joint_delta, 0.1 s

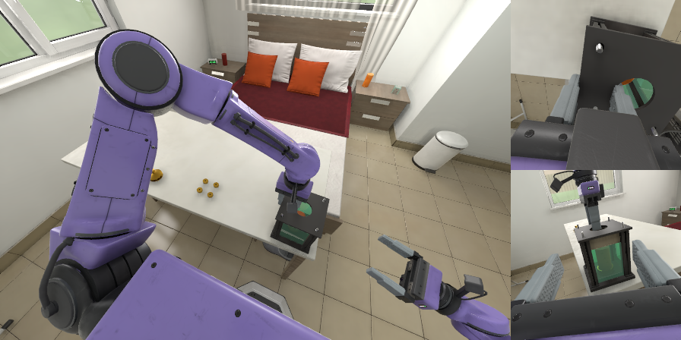R joints 124 112 24 121 151 65 -136, 356 -227 189, 28 96 4, 96 -28 0, 94. L joints 134 10 44 110 -34 -59 80, 422 40 171, 0 0 -100, -3 -100 0, 44. Torso joints 758. Base. Camera 120 31 689, 58 25 -77, 40 -92 0

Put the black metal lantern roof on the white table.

R500500500499500502499500 L499502504495508493496490 B500500500
